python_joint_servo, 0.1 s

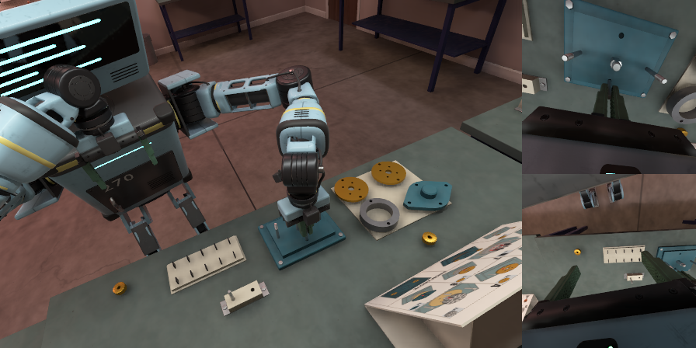R joints 136 7 -62 110 -62 110 -68, 299 7 298, 0 0 -100, 0 100 0, 110. L joints 128 50 -102 93 96 -85 32, 550 308 73, 0 0 -100, 17 99 0, 7. Torso joints 384. Base. Camera 907 61 676, -68 30 -67, 53 83 -16
right.servo_j([2.372, 0.119, -1.087, 1.920, -1.085, 1.924, -1.178])
right.gripper.move(0.110)
left.servo_j([2.238, 0.875, -1.789, 1.616, 1.678, -1.479, 0.552])
left.gripper.move(0.007)
torso.move(0.384)
base.move(0.000, 0.000, 0.000)

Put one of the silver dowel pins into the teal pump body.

right.servo_j([2.372, 0.119, -1.087, 1.919, -1.085, 1.924, -1.179])
left.servo_j([2.233, 0.875, -1.789, 1.616, 1.674, -1.475, 0.551])
left.gripper.move(0.000)
